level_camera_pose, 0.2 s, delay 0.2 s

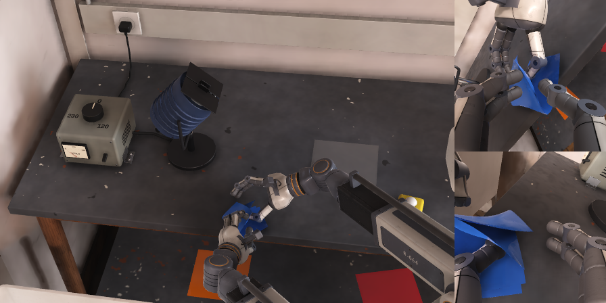R -48 1431 1163, -90 43 2, -14 -34 93, 40, tips 0 -29 145, 12 28 146, -12 28 146. L -35 1406 1073, 24 44 87, 46 74 -50, 19, tips 0 19 146, 12 -17 147, -12 -17 147. Camera 1453, -4 73 69, 100 6 0
R488858541410543502486466593040t500500500i500500500m500500500 L491851518524544587546574450019t500500500i500500500m500500500

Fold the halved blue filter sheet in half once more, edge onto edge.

R488858541410543502486466593043t500497501 L490851517534559573540561432031t500507500i500493500m500493500
